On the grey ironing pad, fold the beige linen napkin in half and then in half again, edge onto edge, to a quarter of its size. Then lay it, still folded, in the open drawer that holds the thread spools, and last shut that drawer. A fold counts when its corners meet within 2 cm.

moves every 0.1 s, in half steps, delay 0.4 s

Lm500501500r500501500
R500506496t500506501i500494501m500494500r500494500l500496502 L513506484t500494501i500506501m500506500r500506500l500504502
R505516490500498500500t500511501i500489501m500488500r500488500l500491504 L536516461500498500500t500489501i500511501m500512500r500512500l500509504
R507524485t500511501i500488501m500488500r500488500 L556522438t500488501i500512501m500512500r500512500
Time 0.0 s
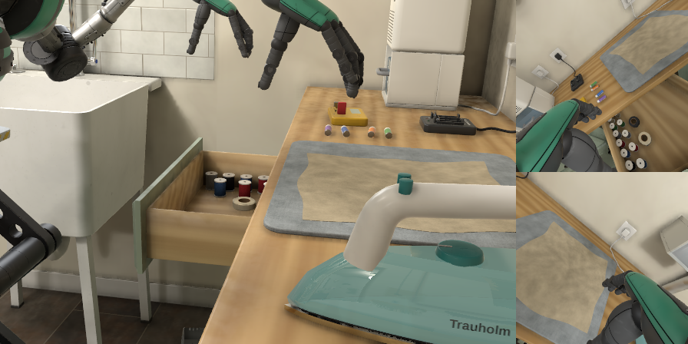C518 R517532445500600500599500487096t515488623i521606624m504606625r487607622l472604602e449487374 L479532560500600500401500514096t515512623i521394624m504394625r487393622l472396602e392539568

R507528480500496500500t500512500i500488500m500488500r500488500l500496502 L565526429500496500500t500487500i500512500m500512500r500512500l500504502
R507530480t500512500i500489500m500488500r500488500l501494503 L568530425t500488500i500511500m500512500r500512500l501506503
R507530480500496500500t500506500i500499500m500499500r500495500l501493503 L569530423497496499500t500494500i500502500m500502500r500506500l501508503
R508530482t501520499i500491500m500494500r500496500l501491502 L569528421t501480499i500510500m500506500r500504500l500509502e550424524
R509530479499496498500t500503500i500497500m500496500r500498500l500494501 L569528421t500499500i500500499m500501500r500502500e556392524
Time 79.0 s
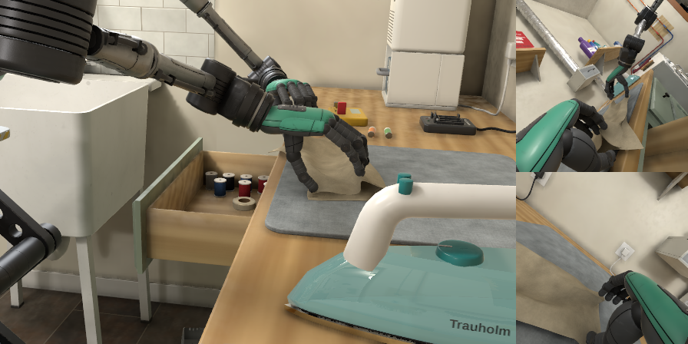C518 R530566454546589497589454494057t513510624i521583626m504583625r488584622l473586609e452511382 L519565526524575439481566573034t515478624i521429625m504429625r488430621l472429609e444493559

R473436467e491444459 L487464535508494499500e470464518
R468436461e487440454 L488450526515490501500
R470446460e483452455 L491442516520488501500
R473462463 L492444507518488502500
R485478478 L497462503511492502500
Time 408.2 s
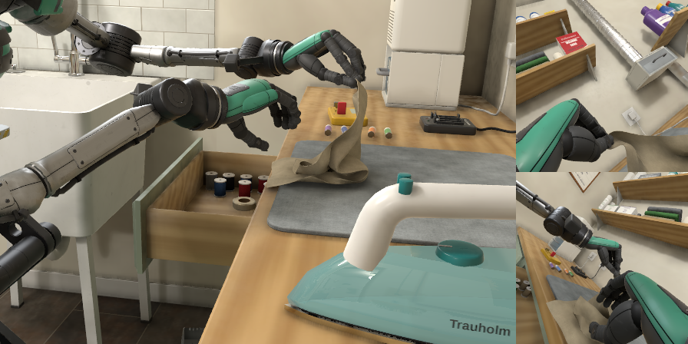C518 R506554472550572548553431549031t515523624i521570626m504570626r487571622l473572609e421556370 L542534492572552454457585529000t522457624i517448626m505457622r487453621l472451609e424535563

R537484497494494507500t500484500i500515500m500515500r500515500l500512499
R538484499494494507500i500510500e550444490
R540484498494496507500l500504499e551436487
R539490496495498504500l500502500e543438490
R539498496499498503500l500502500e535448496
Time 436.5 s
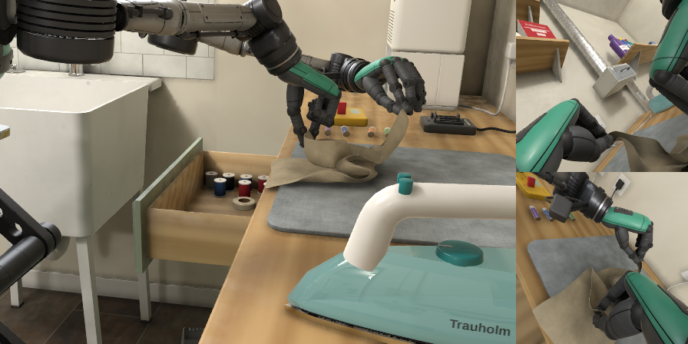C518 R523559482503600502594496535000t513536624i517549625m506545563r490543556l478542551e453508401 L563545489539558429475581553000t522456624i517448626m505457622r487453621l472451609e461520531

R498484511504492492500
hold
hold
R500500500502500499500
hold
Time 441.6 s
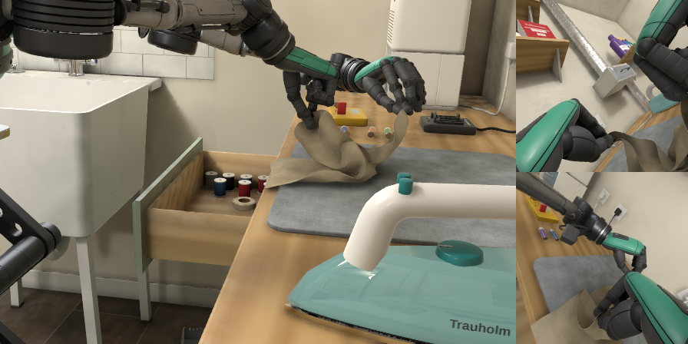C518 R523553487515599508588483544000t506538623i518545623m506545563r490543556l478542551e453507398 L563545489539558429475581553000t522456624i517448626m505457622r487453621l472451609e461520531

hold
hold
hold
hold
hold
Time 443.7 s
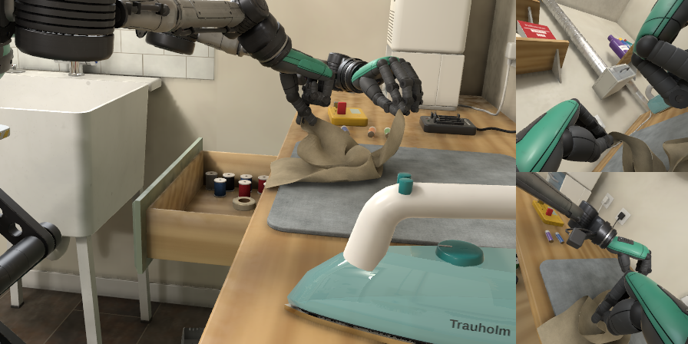C518 R522554491516598509586482547000t508551619i520533618m506545563r490543556l478542551e453508399 L562545489539558429474581553000t522456624i517448626m505457622r487453621l472451609e459520535

R480526503504494492500e496526484 L488500502
R480526503504496494500 L486502503
R481524505504496494500 L487502500
R484522502502496495500 L490502502
R490514502 L494500500
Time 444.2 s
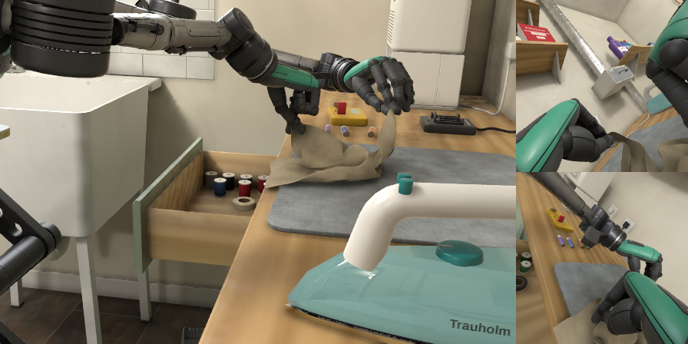C518 R517559494521597514582475552000t508551619i520533618m506545563r490543556l478542551e452511398 L558545490539558429475581553000t522456624i517448626m505457622r487453621l472451609e456521541

R496506500502498499500
R498500501
hold
hold
hold
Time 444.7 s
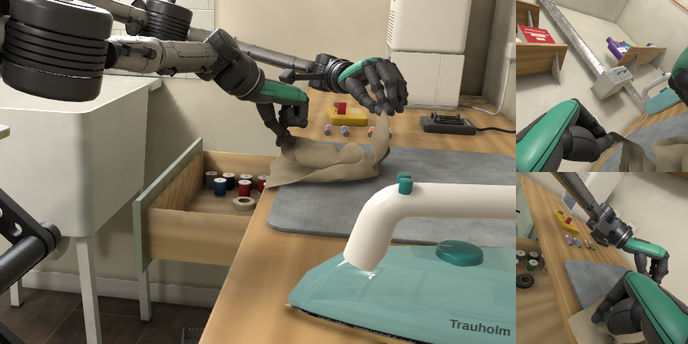C518 R514565495524596517579470554000t508551619i520533618m506545563r490543556l478542551e451516395 L556545490539558429475581553000t522456624i517448626m505457622r487453621l472451609e454521544

L498498501
hold
L499498503
hold
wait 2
R497492503
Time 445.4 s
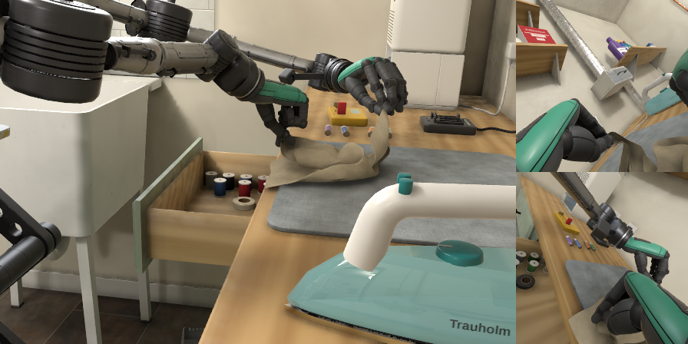C518 R514565495524595517579470554000t508551619i520533618m506545563r490543556l478542551e451517395 L556545490539558429475581553000t522456624i517448626m505457622r487453621l472451609e453521545

R495486508
R493480511
R493480511
R495480510
R495484508
R497490503
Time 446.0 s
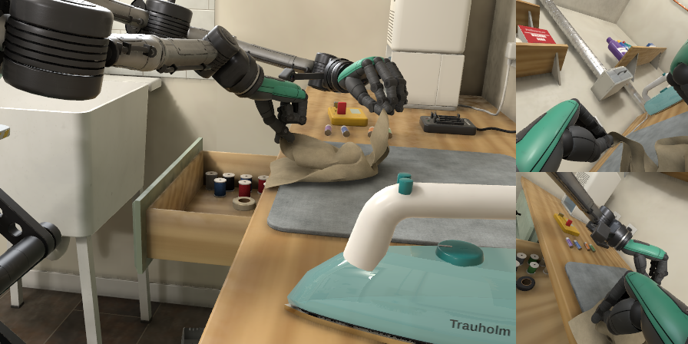C518 R513563497524595517579470554000t508551619i520533618m506545563r490543556l478542551e452516395 L556545490539558429475581553000t522456624i517448626m505457622r487453621l472451609e453521545

hold
hold
hold
hold
R498508501 L511500500500494500500
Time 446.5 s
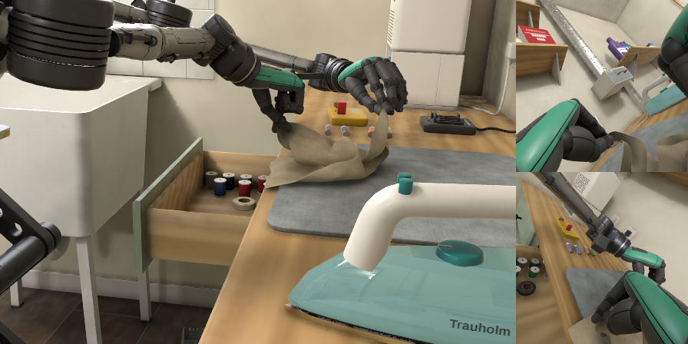C518 R512559498524595517579470554000t508551619i520533618m506545563r490543556l478542551e452514397 L556545490539558429475581553000t522456624i517448626m505457622r487453621l472451609e453521545

R496518500 L522500500500490500500
R494522500 L528502500500488500500
R496522500 L530500501500488500500
R496522500 L532500501500486500500
R496524500 L530500501500486500500
R496522500 L526502501500488500500
R496518500 L522500502500490500500
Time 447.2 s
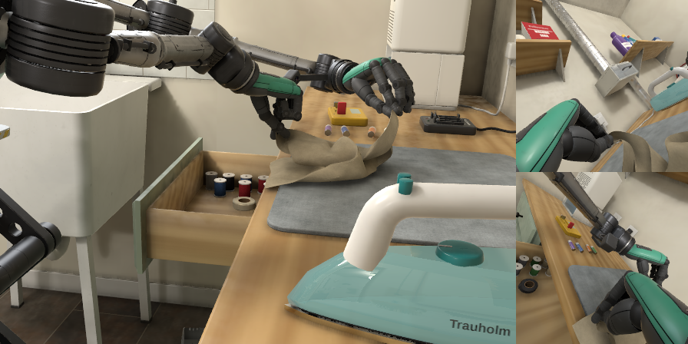C518 R511563498524595517579470554000t508551619i520533618m506545563r490543556l478542551e452515397 L560546491543558431471581551000t522456624i517448626m505457622r487453621l472451609e454521543

R496510501 L515500501
hold
L500500500502498499500
hold
hold
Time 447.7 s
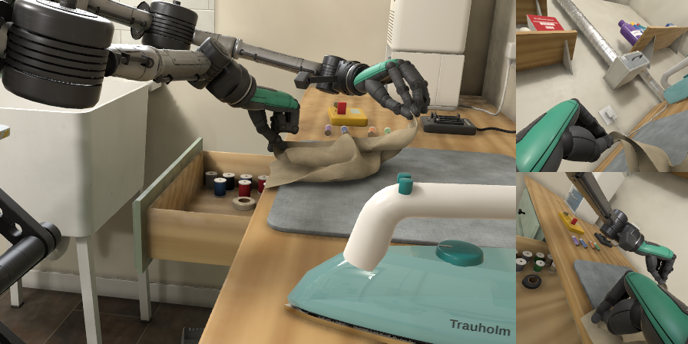C518 R510568498524595517579470554000t508551619i520533618m506545563r490543556l478542551e451518397 L568546492550558436466581547000t522456624i517448626m505457622r487453621l472451609e457522539

hold
Rt508500500i499505502m500500502r500499502l500499501
Rt507487504i496521507m500499505r500499503l501499503
Rt506478505i496528508m500497508r500498508l501498507
Rt506477505i495533507m500499508r500499505l501498506
Rt509475505i495535506m500500506
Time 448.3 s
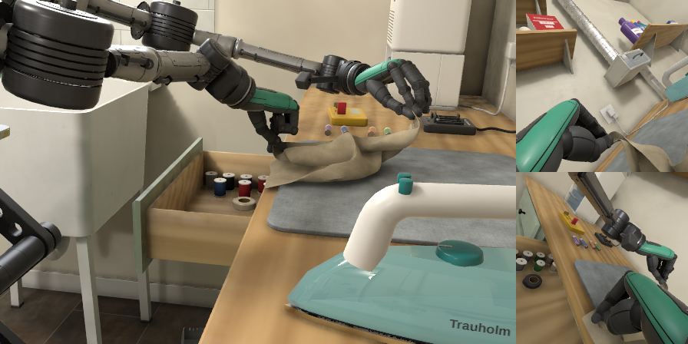C518 R510569499524595517579470554000t508551619i520533618m506545563r490543556l478542551e451519397 L568546492551559437466581547000t522456624i517448626m505457622r487453621l472451609e457522539

Rm500500502r500500502l500500502
Rt501498500i499502500m500500502l500500502
Rt499503500i500495500r500500502
Ri501494500r500500502
hold
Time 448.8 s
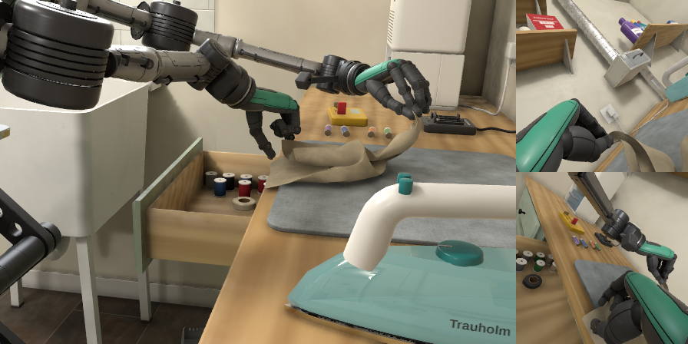C518 R510569499524595517579470554015t515526624i515569625m506543573r490541563l479539558e451519397 L568546492551559437466581547000t522456624i517448626m505457622r487453621l472451609e457522539

hold
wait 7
R496482500
R491464499
R488452490
R483452478498502501500
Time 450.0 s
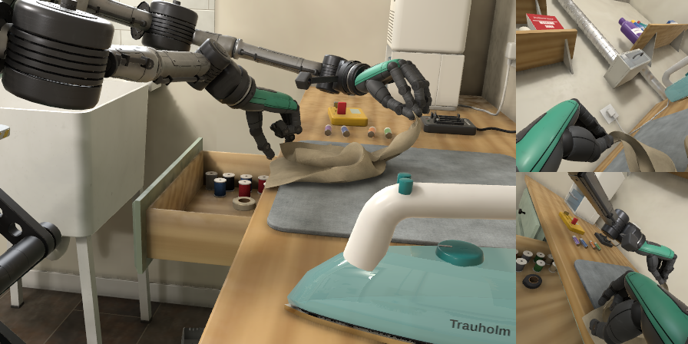C518 R510569499524595517579470554012t515527625i515566625m506543574r490541566l479539560e451519397 L568546492551559437466581547000t522456624i517448626m505457622r487453621l472451609e457522539

R482462464497504503500
R482472453496504506500
R482478447496502506500
R483478449496502506500
R485482454498502505500
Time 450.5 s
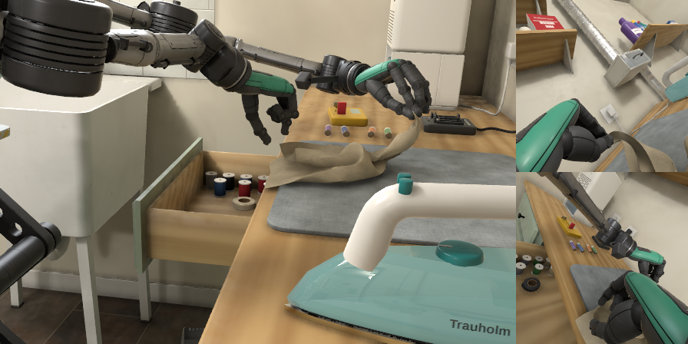C518 R508560496524596517579470554012t515527625i515566625m506543574r490541566l479539560e452514393 L568546492551559437466581547000t522456624i517448626m505457622r487453621l472451609e457522539

R489486464498502505500
R492490479
R497496493
hold
hold
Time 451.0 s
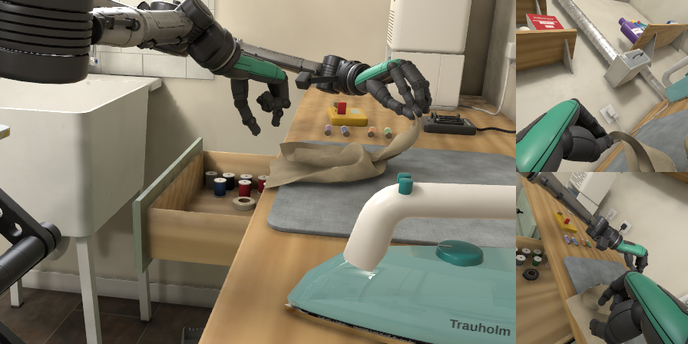C518 R503554484521597514582475552012t515527625i516566625m506543574r490541566l479539560e451510382 L568546492551559437466581547000t522456624i517448626m505457622r487453621l472451609e457522539

hold
R507496506496500506500t500498500i500502500
R516494513492498512500t500492500i500508500
R522490519489496517500t500487500i500513500
R526490522488496519500t500483500i500516500
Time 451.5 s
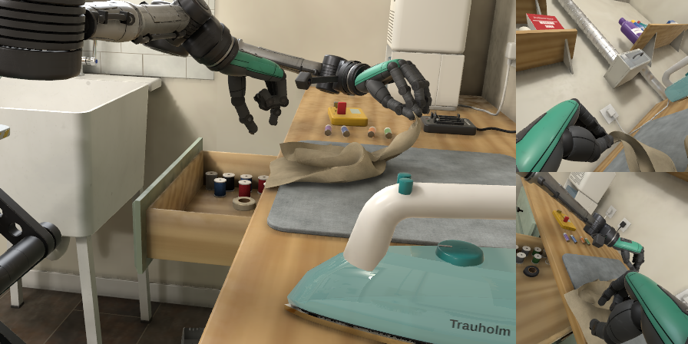C518 R502553481519597513582477552012t515527625i515566625m506543574r490541566l479539560e451509379 L568546492551559437466581547000t522456624i517448626m505457622r487453621l472451609e457522539

R526488524488498519500t500482500i500517500
R526490522489498517500t500482500i500517500
R525496521492498512500t500484500i500516500
R525502521496498506500
R523506521
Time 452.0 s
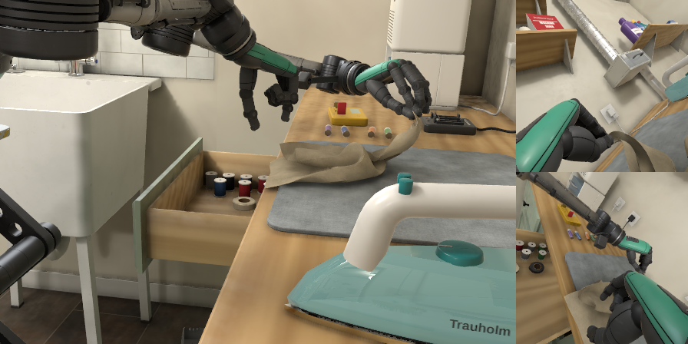C518 R505552484510599507583487555027t515517625i516577625m506543575r490541566l479539560e453505387 L568546492551559437466581547000t522456624i517448626m505457622r487453621l472451609e457522539

R523508521500500500500
R523510521
R520514520500500500500
R516520515
R512526510
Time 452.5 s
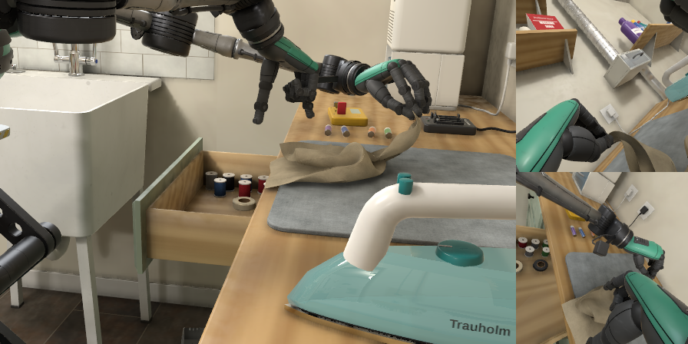C518 R512551489499600500582501557064t515493625i515601625m506543575r490541566l479539560e453504401 L568546492551559437466581547000t522456624i517448626m505457622r487453621l472451609e457522539

R506530504
R503532501
R499534498
R499532498
R499532498
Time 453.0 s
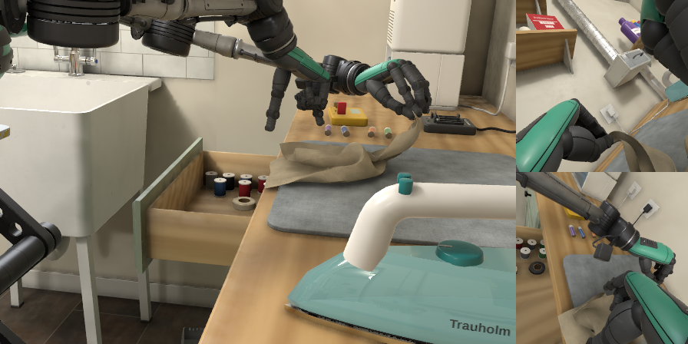C518 R518556495499600499582502557064t515493625i515601625m506543575r490541566l479539560e452506410 L568546492551559437466581547000t522456624i517448626m505457622r487453621l472451609e457522539

R499530498
R499526498
R499520498
R498512501
R498504501
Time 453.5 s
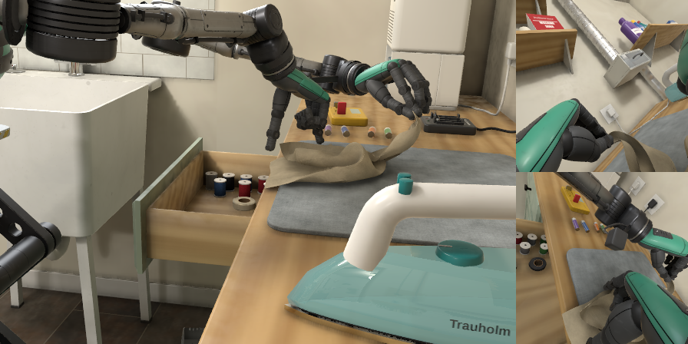C518 R518565494499600500583501556064t515493625i515601625m506543575r490541566l479539560e451510410 L568546492551559437466581547000t522456624i517448626m505457622r487453621l472451609e457522539

hold
hold
R493490498 L496496500
R487484494 L492494501
R486486486 L490494502
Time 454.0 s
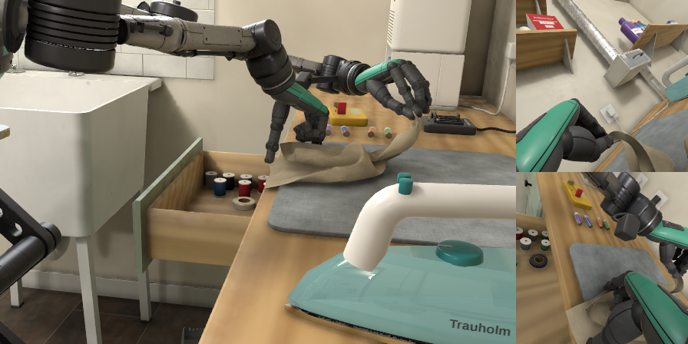C518 R518569494499600500583501556064t515493625i515601625m506543575r490541566l479539560e451512410 L568546492551559437466581547000t522456624i517448626m505457622r487453621l472451609e457522539

R488492479e505504468 L487494500
R492494473 L489494500
R492496473 L489494500
R492494473 L489494500
R490492474 L487494500
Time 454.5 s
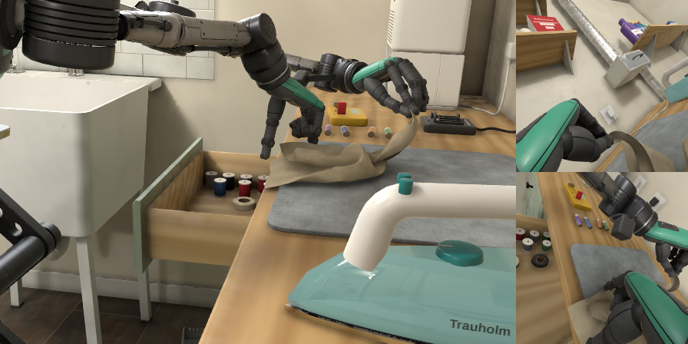C518 R515567492499600500583501556064t515493625i515601625m506543575r490541566l479539560e452511407 L566545492551559437466581547000t522456624i517448626m505457622r487453621l472451609e456521541

R491490476 L487494500
R492488478500500500500 L490494502
R492486478 L489496500
R491486476 L489496500
R487488477 L489496500
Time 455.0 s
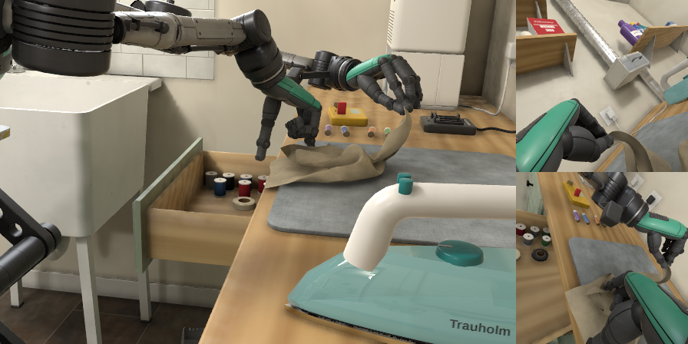C518 R514566486499600500583501556064t515493625i515601625m506543575r490541566l479539560e453511398 L564544492551559437465581547000t522456624i517448626m505457622r487453621l472451609e453521545

R485490478 L489494500
R483490478 L488494502
R482492481 L487494500
R481494484 L489496500
R483494483 L491496499
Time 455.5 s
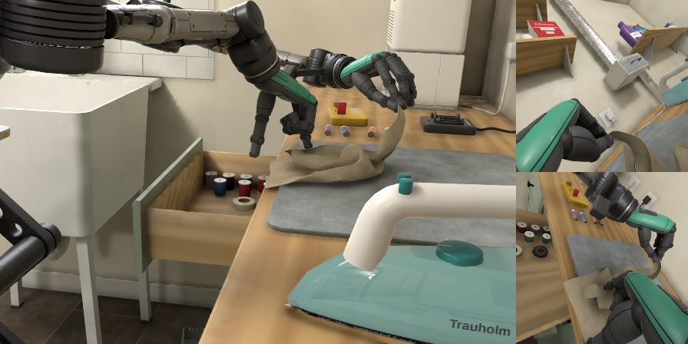C518 R511563480499600500583501556064t515493625i515601625m506543575r490541566l479539560e453509390 L561543492551559437466581547000t522456624i517448626m505457622r487453621l472451609e451521549

R489496489
hold
L498500501
hold
hold
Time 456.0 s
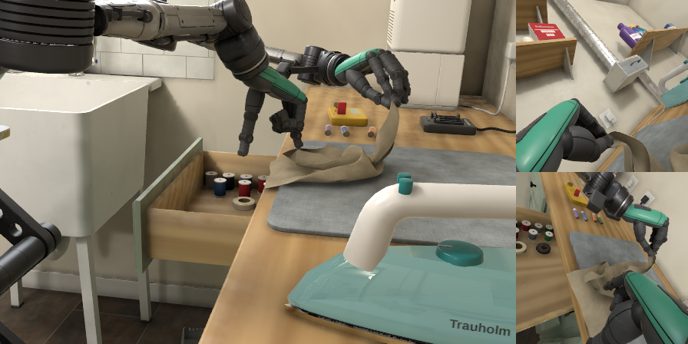C518 R506561475499600500583501556064t515493625i515601625m506543575r490541566l479539560e452508384 L558542492551559437466581547000t522456624i517448626m505457622r487453621l472451609e448521552

R494486485502502495500t500502500i500498500 L508504499500498500500
R488470468505504492500t500508500i500493500 L516510498500496500500
R484460451508504488500t500511500i500489500 L524516495501494502500
R480458441508504486500t500510500i500489500 L526520496503492501500
R479462433507506489500t500510500i500488500 L528522496503492501500
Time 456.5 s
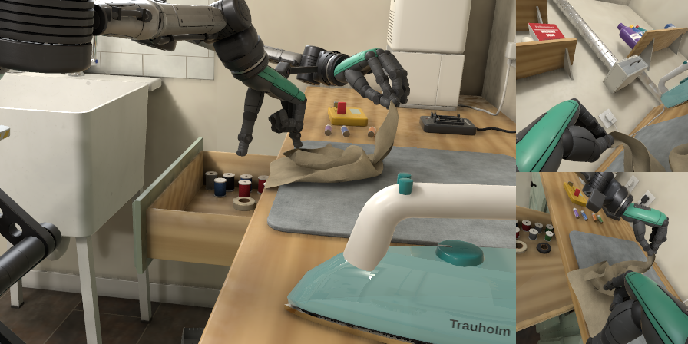C518 R506561475499600500583501556064t515493625i515601625m506543575r490541566l479539560e452508383 L558542492551559437465581547000t522456624i517448626m505457622r487453621l472451609e448521552

R478468429505506492500t500510500i500488500 L529522498503492501500
R479476427504504494500t500510500i500489500 L528522496503492501500
R480480424504504494500t500509500i500488500 L526524496503490501500
R479482422504504494500t500509500i500495500 L525526497501490502500
R478482425502504493500t500504500 L525526497501490502500
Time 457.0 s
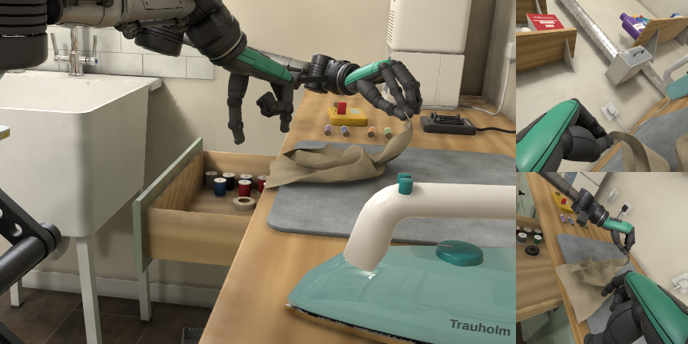C518 R502551461510599506585489552040t515508625i516584626m506543575r490541566l479539560e447506367 L565547491553560440462580546000t522456624i517448626m505457622r487453621l472451609e452523546

R478480425502504493500t500503499i500493499m500500499r500500499l500500499 L523526498503490501500
R479480427502504495500i500497500r500499500 L521528499503490501500
R481484432504504494500t500503499i500498499 L518528497503492501500
R484486440502504495500t501511498i501492498m500500498r500500499l501500499 L518524496503494501500
R486488452501504497500t500499500i499500500m500500501r500501500l501500500 L514518497501494502500
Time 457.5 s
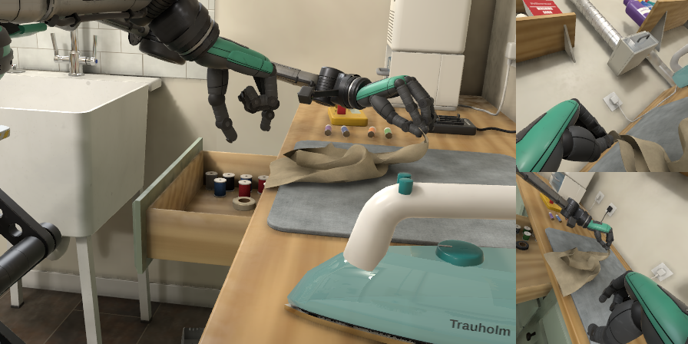C518 R497546442517598509585481549022t515520625i516572626m506543575r490541566l479539560e436505348 L572554491557561445457579544000t522456624i517448626m505457622r487453621l472451609e456525539

R490490463501502497500t500504499i500495499m500501500r500500499 L510514498501494502500
R495494481t499497501i499505501m500500501r500500501l500500501
R497498493m500500501 L503502501
hold
L500500500
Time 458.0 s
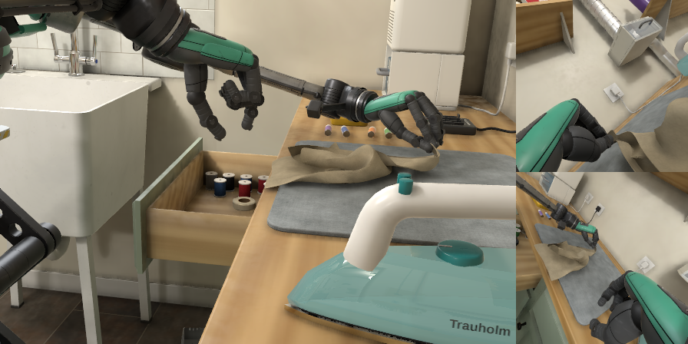C518 R492542426521597511586476545014t516525623i516566625m506543573r490540565l479539559e422504335 L577560490559563450453578542000t522456624i517448626m505457622r487453621l472451609e459527531

hold
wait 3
L498500501
L491504505t495486494i503513495m500497501r500497501l499498501
L485506510t494501499i503502499m499491502r500491501l498490501
L486502509t492518501i502486501m499480503r500482501l499479501
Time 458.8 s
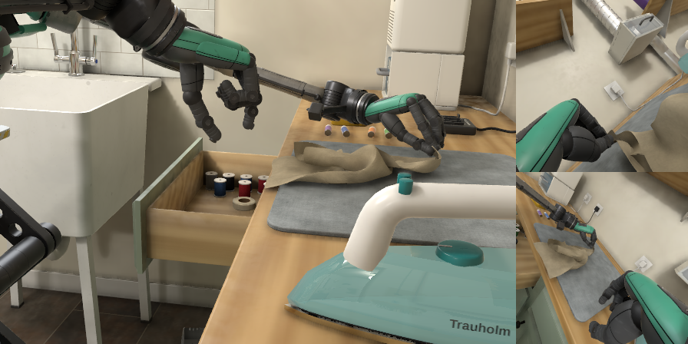C518 R492542424522597511586475545017t515524624i515569625m506543574r490540566l479539560e419504333 L577561491560563451453577542000t522456624i517448626m505457622r487453621l472451609e459527530

L495496504t491522501i502480500m500478502r500479501l501478499
R500500500 L498494501t495520501i502480499r501487499l502486499
L498492501t499509500i502490499m500489500r500491499l501493499
L490488512501502502500t500502500
L481484524503504501500m500497500l500499500
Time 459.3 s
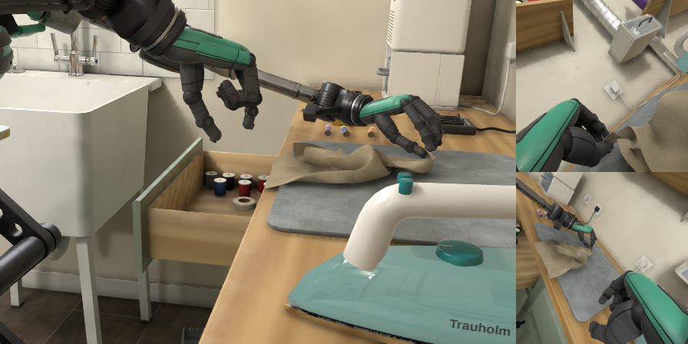C518 R492542425522597511586475545017t515524624i515569625m506543574r490540566l479539560e419504333 L575561492560563451453577542010t517466624i519441626m504442625r487440622l471435611e457528533

L472480538503504503500
L464480539503506503500i499501500
L458484535503516503500
L450490525501526502500
L446496520501530502500
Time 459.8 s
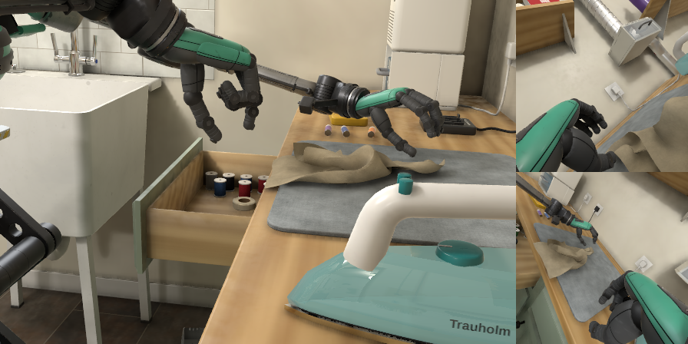C518 R492542425522597511586475545017t515524624i515569625m506543574r490540566l479539560e419504333 L572559495559564451453577544037t515479625i522427625m504427625r487427622l472425609e455527538

L444498517500532500500
L446498516500532500500
L450496515500530500500
L457496512500526500500
L466498506500520500500
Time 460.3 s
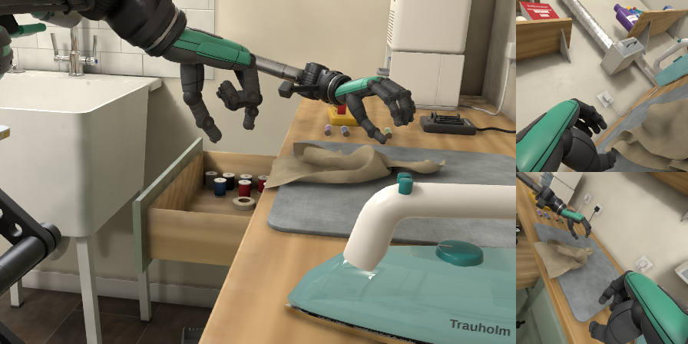C518 R492542425522597511586475545017t515524624i515569625m506543574r490540566l479539560e419504333 L560556502548566443460575553037t515479625i521428625m504427625r487427622l472425609e450523549

L480500503499512503500
hold
hold
hold
L502508489510502503500
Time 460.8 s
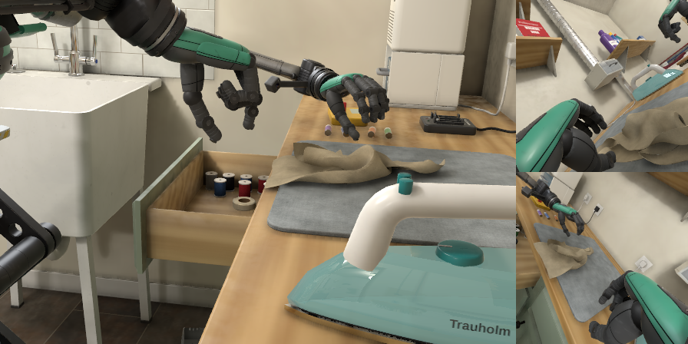C518 R492542425522597511586475545017t515524624i515569625m506543574r490540566l479539560e419504333 L548556505535567434473575561037t515479625i521428625m504427625r487427622l472425609e448521551

L505516479517506506500
L507520472522508509500
L507522472523506511500
L505520473522506509500e520480480
L504516477519504506500e519482482
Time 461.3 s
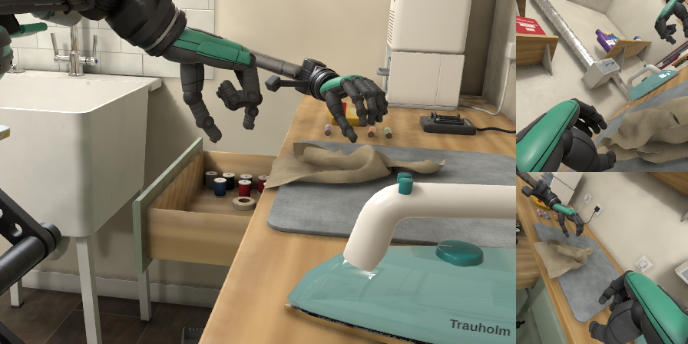C518 R492542425522597511586475545017t515524624i515569625m506543574r490540566l479539560e419504333 L548557504533568435472573562037t515479625i521428625m504427625r487427622l472425609e449521551

L502508489512502504500
L500504496
hold
hold
hold
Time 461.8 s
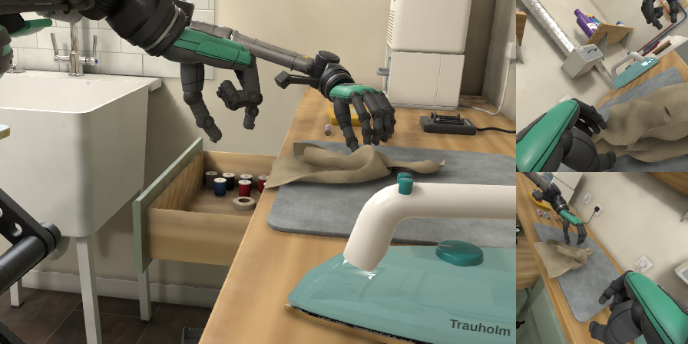C518 R492542425522597511586475545017t515524624i515569625m506543574r490540566l479539560e419503333 L549563497523582448471557577036t515479625i521428625m504427625r487427622l472425609e454517545

L498500501
hold
L500502500
hold
L500502500
hold
L500502500
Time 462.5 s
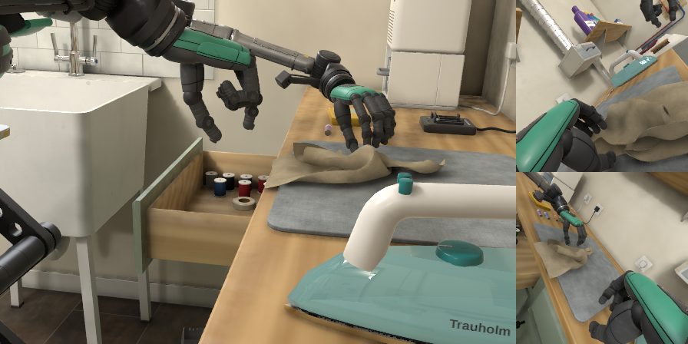C518 R492542425522597511586475545017t515524624i515569625m506543574r490540566l479539560e419503333 L549563497522583449470556577036t515479625i521428625m504427625r487427622l472425609e455517545

hold
hold
hold
L495496493
L492494486
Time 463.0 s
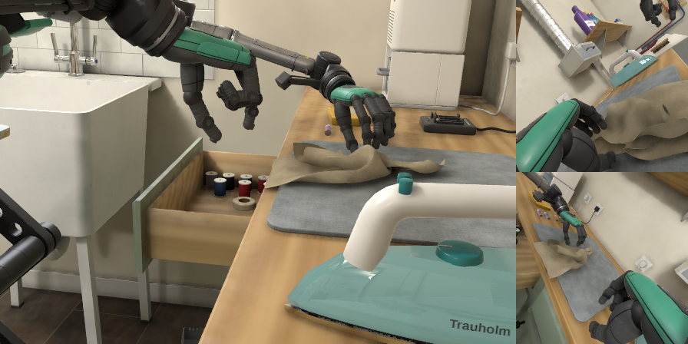C518 R492542425522597511586475545017t515524624i515569625m506543574r490540566l479539560e419503333 L549564497522583449470556577036t515479625i521428625m504427625r487427622l472425609e455517544

L493494481
L497496480
L501498480
L503498480
L503500480
L505500479
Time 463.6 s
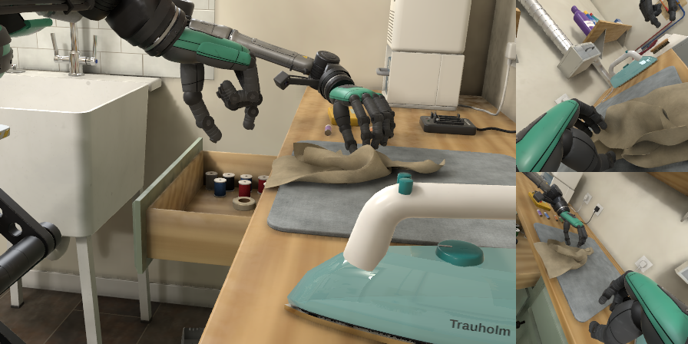C518 R492542425522597511586475545017t515524624i515569625m506543574r490540566l479539560e419503333 L548563495523583449470556577036t515479625i521428625m504427625r487427622l472425609e454517546

L506500481
L507498480
L506498481
L506498483
L503498490
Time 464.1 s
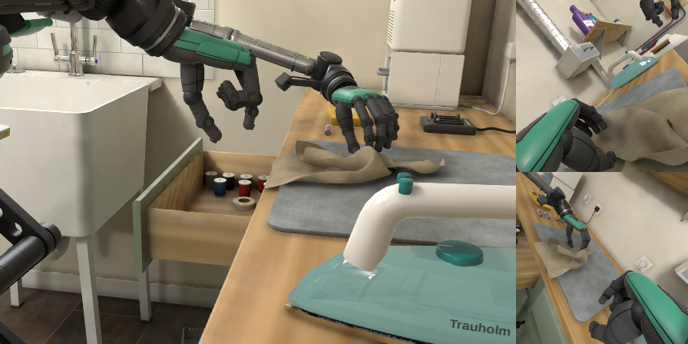C518 R492542425522597511586475545017t515524624i515569625m506543574r490540566l479539560e419503333 L549563490522583449470556577036t515479625i521428625m504427625r487427622l472425609e455517544

L500498496
hold
hold
hold
hold
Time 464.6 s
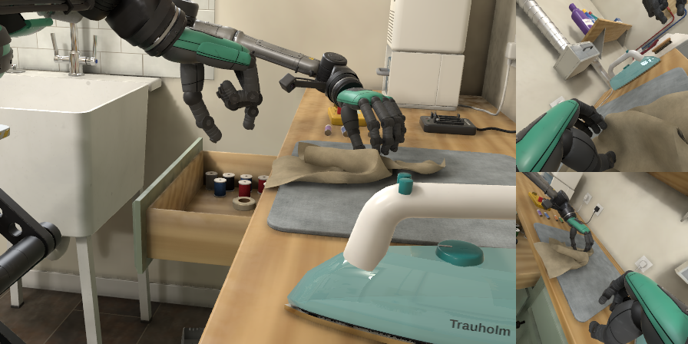C518 R492542425522597511586475545017t515524624i515569625m506543574r490540566l479539560e419503333 L551563485522583449470556577036t515479625i521428625m504427625r487427622l472425609e457517541

L501500497512502504500
L502502495524502508500
L502502493530502510500
L500504496530502512500
L502502495532502511500
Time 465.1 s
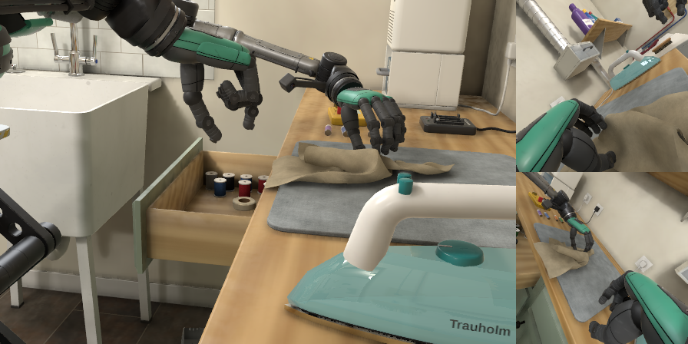C518 R492542425522597511586475545017t515524624i515569625m506543574r490540566l479539560e419503333 L551563485523583449470556577036t515479625i521428625m504427625r487427622l472425609e457517541

L502504495532502511500
L502504495531502510500
L502506495531502510500
L502506495531502510500
L502506493530500510500
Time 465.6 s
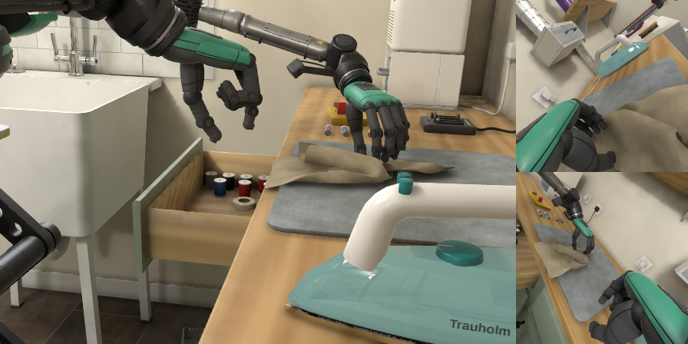C518 R492542425522597511586475545017t515524624i515569625m506543574r490540566l479539560e419503333 L551564485513594470467533589036t515479625i521428625m504427625r487427622l472425609e461510537

L500502496519500506500
hold
hold
hold
hold
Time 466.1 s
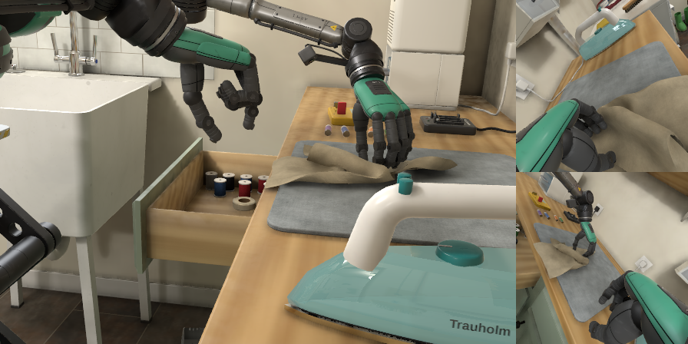C518 R492542425522597511586475545017t515524624i515569625m506543574r490540566l479539560e419503333 L552566484504600496466505594036t515479625i521428625m504427625r487427622l472425609e465504527

L500502500
L500504500r501500500
L500506500
L500506500
L500506500m499500500
